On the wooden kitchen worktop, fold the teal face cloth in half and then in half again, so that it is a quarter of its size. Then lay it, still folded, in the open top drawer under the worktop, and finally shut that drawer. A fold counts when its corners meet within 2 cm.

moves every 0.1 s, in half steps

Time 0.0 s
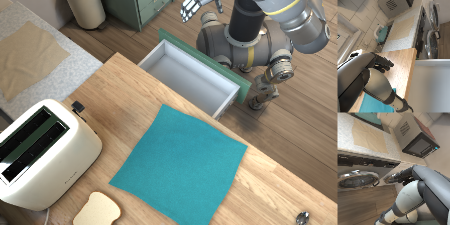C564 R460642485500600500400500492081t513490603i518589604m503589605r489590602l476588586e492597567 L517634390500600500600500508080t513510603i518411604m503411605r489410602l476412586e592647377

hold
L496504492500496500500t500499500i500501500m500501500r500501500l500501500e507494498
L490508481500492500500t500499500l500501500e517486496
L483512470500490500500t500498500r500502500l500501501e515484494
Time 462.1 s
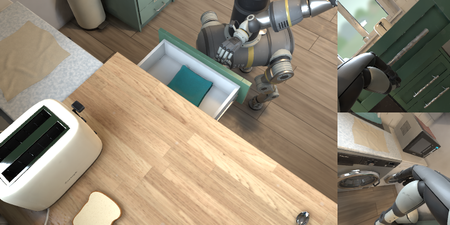C564 R460645485500600500400500492081t513490603i518589604m503589605r489590602l476588586e489601567 L544733424457582461560558555000t512462603i517457606m503459605r489458602l477456592e642667442

L492500488e492504475
L492498488e493504484
L492498491e495504491
L492500491e494506495
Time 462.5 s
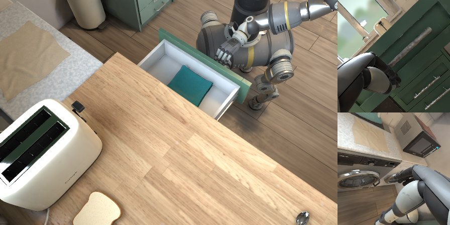C564 R460645485500600500400500492081t513490603i518589604m503589605r489590602l476588586e489601567 L542732421457582461560558555000t512462603i517457606m503459605r489458602l477456592e641668438

L492502491e495506496
L491500492e495504496
L492498494e495504496
L494498492e495504496
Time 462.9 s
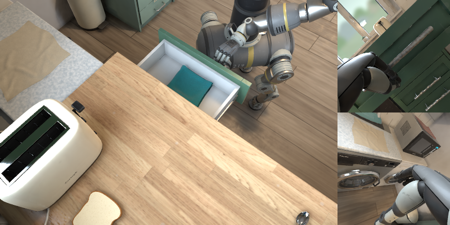C564 R460645485500600500400500492081t513490603i518589604m503589605r489590602l476588586e489601567 L540732420457582461560558555000t512462603i517457606m503461604r489458602l477456592e640669438

L492500488t502488495e495504496
L490500487e494504495
L492500488e494504495
L492500488e496504502
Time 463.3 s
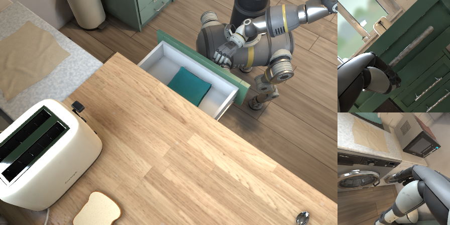C564 R460645485500600500400500492081t513490603i518589604m503589605r489590602l476588586e489601567 L539732418457582461560558555000t512462604i517457606m503461604r489458602l477456592e639669437

L489500485e495506509
L487500484e493508505
L486500483e493508496
L483500480e489510491
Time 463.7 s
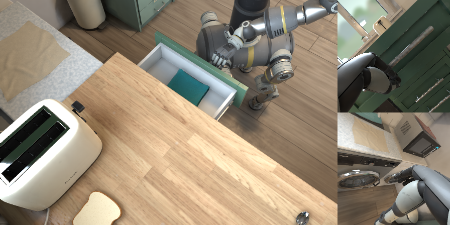C564 R460645485500600500400500492081t513490603i518589604m503589605r489590602l476588586e489601567 L537732415457582461560558555000t512462604i517457606m503461604r489458602l477456592e638671438

L482500477e488510490
L481500476e487510487
L481500476e486510486
L478502474e484510484
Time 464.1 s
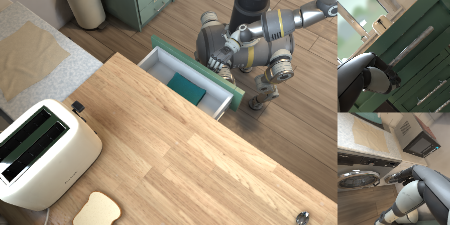C564 R460645485500600500400500492081t513490603i518589604m503589605r489590602l476588586e489602567 L533732411457582461560558555000t512462604i517457606m503461604r489458602l477456592e635673435

L476502472e482512485
L476500472e483512483
L476500472e483510483
L476502472e483510483
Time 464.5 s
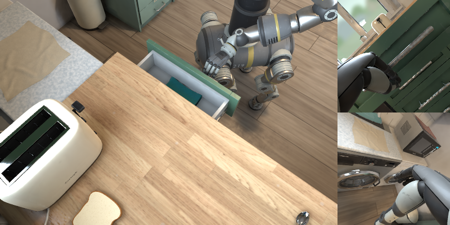C564 R460645485500600500400500492081t513490603i518589604m503589605r489590602l476588586e489602567 L528732405457582461560558555000t512462603i517457606m503461604r489458602l477456592e632675432

L478502474501500498500e481510482
L481502473
L479500472
L479500472
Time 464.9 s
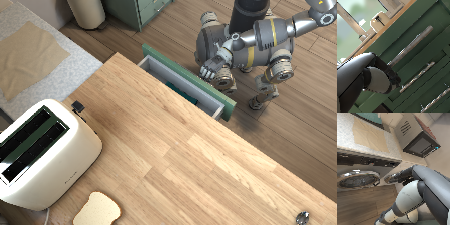C564 R460645485500600500400500492081t513490603i518589604m503589605r489590602l476588586e489601567 L524733400458582461560557555000t512462603i517457606m503461604r489458602l477456592e628677429

L479500472
L479500472
L479500472
L479500472
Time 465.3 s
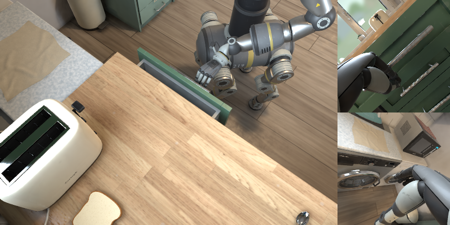C564 R460645485500600500400500492081t513490603i518589604m503589605r489590602l476588586e489601567 L519733395458582461561557555000t512462603i517457606m503461604r489458602l477456592e625678425

L479502472
L479502472
L479500472
L481500473
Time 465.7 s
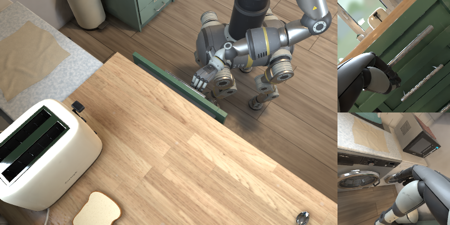C564 R460645485500600500400500492081t513490603i518589604m503589605r489590602l476588586e489601567 L515733389458582461561557555000t512462603i517457606m503461604r489458602l477456592e621679421

L479500475
L482500477
L484500479
L486500483
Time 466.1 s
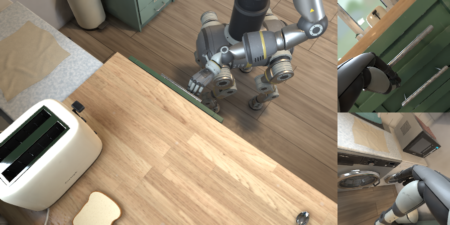C564 R460645485500600500400500492081t513490603i518589604m503589605r489590602l476588586e489601567 L511733385458582461561557555000t512462603i517457606m503461604r489458602l477456592e617680418

L487500484
L489500485
L489500485
L489500488
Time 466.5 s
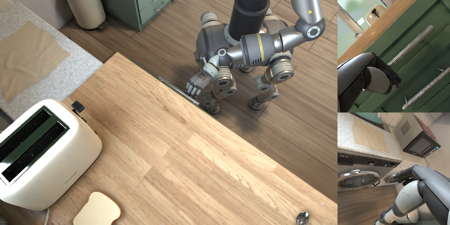C564 R460645485500600500400500492081t513490603i518589604m503589605r489590602l476588586e489601567 L509733382458582461560557555000t512462603i517457606m503461604r489458602l477456592e615680416

L492500491
hold
hold
hold
L498500496
